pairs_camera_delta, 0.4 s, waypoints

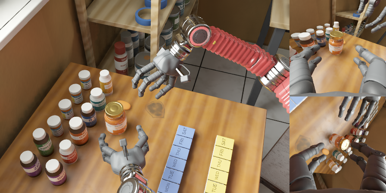R 6 -17 967, -58 71 40, -63 -8 -77, 66, tips 18 -41 143, 18 41 143, -18 41 143, -18 -41 143. L -67 123 931, -20 -48 85, 97 -21 11, 92, tips 18 54 146, 18 -54 147, -18 -54 147, -18 54 147. Camera 885, 0 -65 -76

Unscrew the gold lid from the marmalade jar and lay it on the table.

R: position x=-77 y=+23 z=+3 rotation rx=+10.3 ry=+24.5 rz=-9.2 grip=-1 thumb thumb_x=+0 thumb_y=+0 thumb_z=+0 index index_x=+0 index_y=+0 index_z=+0 middle middle_x=+0 middle_y=+0 middle_z=+0 ring ring_x=+0 ring_y=+0 ring_z=+0 | L: position x=-18 y=-11 z=+49 rotation rx=+5.4 ry=-0.8 rz=+5.7 grip=+1 thumb thumb_x=+0 thumb_y=+0 thumb_z=+0 index index_x=+0 index_y=-1 index_z=+0 middle middle_x=+0 middle_y=-1 middle_z=+0 ring ring_x=+0 ring_y=+1 ring_z=+0
